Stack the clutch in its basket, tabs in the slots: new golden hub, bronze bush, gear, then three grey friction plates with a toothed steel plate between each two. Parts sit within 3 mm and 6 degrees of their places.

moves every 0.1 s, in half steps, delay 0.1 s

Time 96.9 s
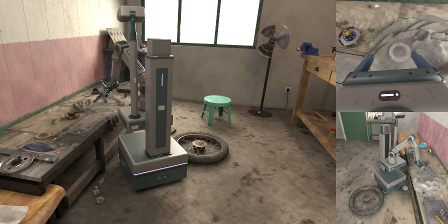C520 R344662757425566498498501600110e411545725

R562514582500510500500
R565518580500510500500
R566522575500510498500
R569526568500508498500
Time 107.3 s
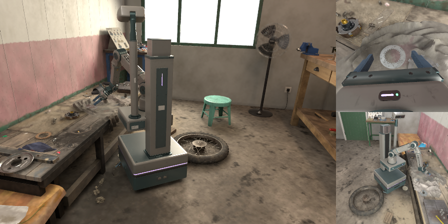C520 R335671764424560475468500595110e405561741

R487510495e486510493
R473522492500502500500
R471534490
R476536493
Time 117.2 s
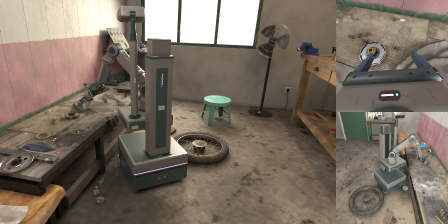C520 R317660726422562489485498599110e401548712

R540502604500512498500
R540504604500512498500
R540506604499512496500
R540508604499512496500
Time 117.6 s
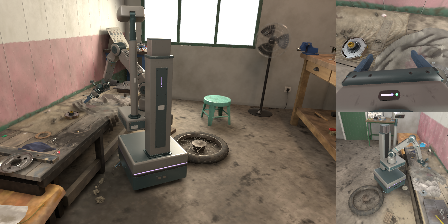C520 R325660749423563496493499600110e406548722

R540512604500510498500
R542520601500510498500e506522544
R539526600499512496500
R538530596499512496500
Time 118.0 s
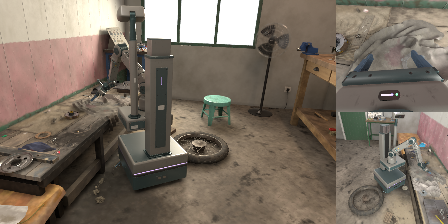C520 R334664771424565501501500600110e409551732

R537532590500510498500
R528526569500506498500
R519520549500506498500
R510510526
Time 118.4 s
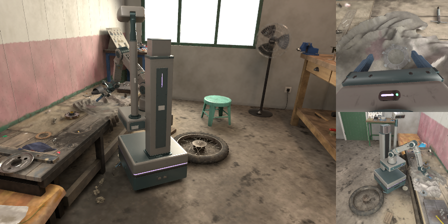C520 R340670788426567505507500600110e410558742

hold
hold
hold
R486512501
R473524500500498502500
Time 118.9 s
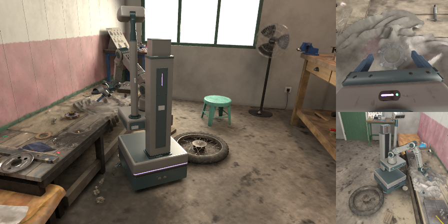C520 R341671790426567506509500600110e410559743

R471536500
R478536501
R485534499
R494524499
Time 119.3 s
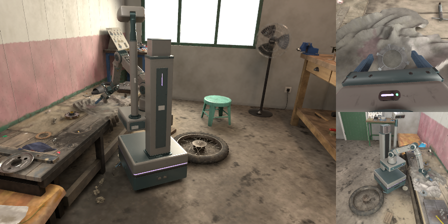C520 R336677790425566506508500600110e406566746

R500514500
hold
hold
R500502500500500500490
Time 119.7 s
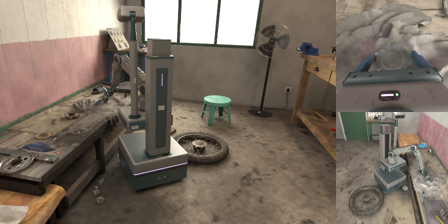C520 R335681790425566506508500600110e405568747

R500502500500500500490
R500500500502500500490
R500502500502500500490
R500502500500500500490
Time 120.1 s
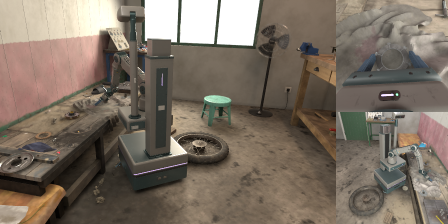C520 R335681790425566506508500600096e405568747

hold
hold
hold
R500476502
R500446500e512462479
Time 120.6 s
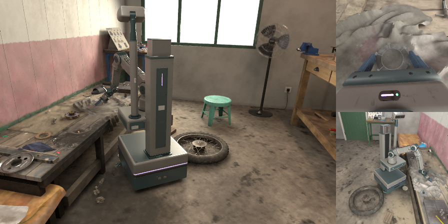C520 R335681790425566506508500600096e405568747

R495418487500496500500e519442465
R489412468500492500500
R478428437500488500500
R471454408500482500500
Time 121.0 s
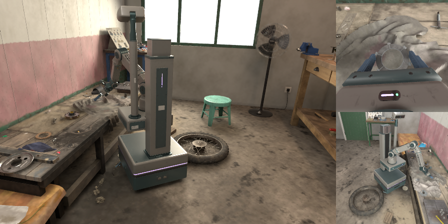C520 R334666787425566504505500600096e408558741

R465474393500478500500
R467482393500478500500
R466490389498478500500
R466492389498478500500
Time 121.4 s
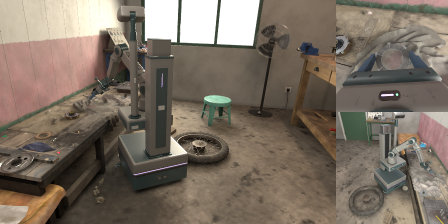C520 R327659766425566493491499600096e409551732

R466494389500476500500
R467498391500476500500e481496463
R467502391500476500500
R467506391500476500500
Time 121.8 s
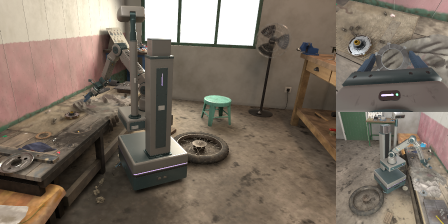C520 R320658742427566481474500597096e406549724

R467508391498478500500
R467510391498478500500
R470516394500478500500
R474522403500478500500
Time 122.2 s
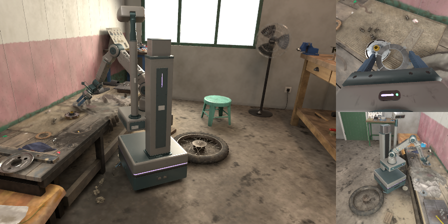C520 R313659718432566468458500591096e402550718

R480528429500484500500
R488530458500492500500
R496520480
R498506492
